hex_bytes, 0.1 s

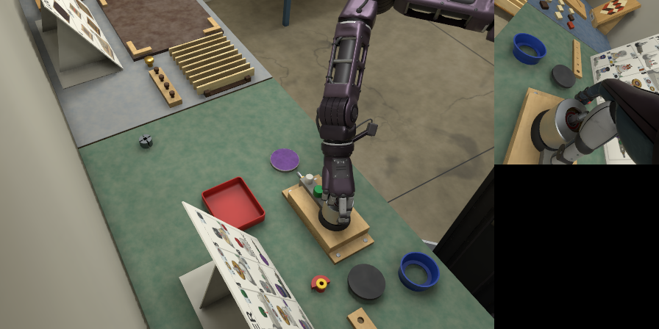R 199 760 510, 0 100 1, 6 1 -100, 81, tips 12 -8 104, 20 85 106, 5 86 105, -8 34 54, -18 33 50. Base. Camera 861, 0 78 63, 100 0 0

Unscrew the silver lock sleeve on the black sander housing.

8008008008048028B0000800800800800800800800800800800800800800800800800800800
